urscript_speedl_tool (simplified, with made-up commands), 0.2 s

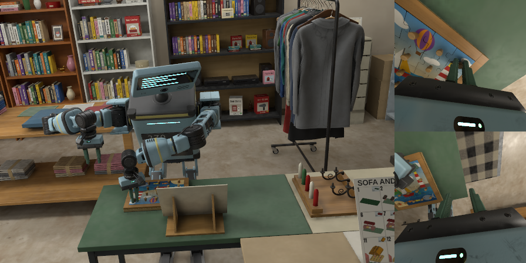R -530 751 1563, 0 100 1, -100 0 -1, 42. L -348 926 1489, 0 100 -1, -91 -1 -42, 12. Base. Camera 962, -2 38 93, 100 6 0

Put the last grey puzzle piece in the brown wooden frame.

right: speedl(in_tool([0.000, 0.000, 0.000, 0.00, 0.00, 0.00]), a=5)
right: rq_move(158)
left: speedl(in_tool([0.000, 0.000, 0.000, 0.00, 0.00, 0.00]), a=5)
left: rq_move(164)
set_base([0.000, 0.000, 0.00])
